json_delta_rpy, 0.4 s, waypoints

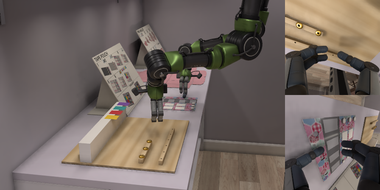R 444 -68 24, -14 67 -73, -15 71 69, 39, tips 0 -28 129, 12 28 130, -12 28 131. L 386 447 89, 0 -1 -100, 47 -88 1, 21, tips 0 20 130, 12 -19 130, -12 -18 130. Base. Camera -81 1583 562, 40 -87 -29, -91 -41 -3

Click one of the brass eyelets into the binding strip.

{"right": {"position": {"x": -0.4, "y": 0.5, "z": -5.0}, "rotation": {"roll": 0.6, "pitch": 0.2, "yaw": 0.2}, "grip": 0.43, "thumb": {"thumb_x": 0.0, "thumb_y": -16.0, "thumb_z": 4.0}, "index": {"index_x": 0.0, "index_y": 0.3, "index_z": -0.1}, "middle": {"middle_x": 0.0, "middle_y": 0.4, "middle_z": 0.0}}, "left": {"position": {"x": -4.2, "y": 54.2, "z": -41.0}, "rotation": {"roll": 0.8, "pitch": 0.5, "yaw": 2.5}, "thumb": {"thumb_x": 0.0, "thumb_y": 0.3, "thumb_z": 0.1}, "index": {"index_x": 0.0, "index_y": 0.0, "index_z": 0.1}, "middle": {"middle_x": 0.0, "middle_y": 0.4, "middle_z": -0.2}}, "base": {"forward": 0.1, "left": 0.0, "turn_left": 0.0}}
